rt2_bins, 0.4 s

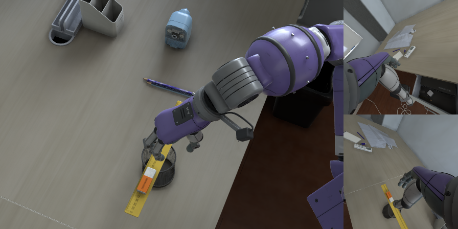R 397 -414 295, 0 0 -100, 98 -19 0, 46, tips 15 17 124, 23 77 126, 6 79 125, -10 40 66. L 480 -9 269, 0 0 -100, -100 0 0, 96, tips 15 12 123, 21 -106 124, 4 -106 125, -13 -107 122. Camera 616 14 1318, -21 -43 -88, -93 38 3

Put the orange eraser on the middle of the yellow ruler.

0 141 121 95 127 127 90 177 128 134 127 128 124 127 128 123 127 128 129 126 128 128 128 128 128 128 0 128 128 128 128 128 128 128 128 128 128 128 128
